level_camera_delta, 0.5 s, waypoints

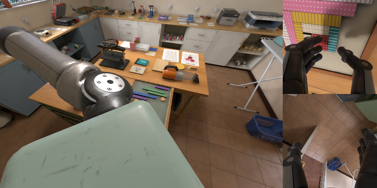R 462 285 -247, 0 100 0, -44 0 90, 126, tips 0 -75 145, 23 74 147, 0 74 147, -23 74 147. L -416 657 513, 18 98 -5, -95 19 24, 33, tips 0 26 145, 23 -25 147, 0 -25 147, -23 -24 147. Base. Head 64 52. Camera 728, 0 79 62, 100 0 0

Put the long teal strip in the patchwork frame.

R500500499500500500500 L575494463501527502495t500498500i500502500m500501500r500501500 B500500500 E500500
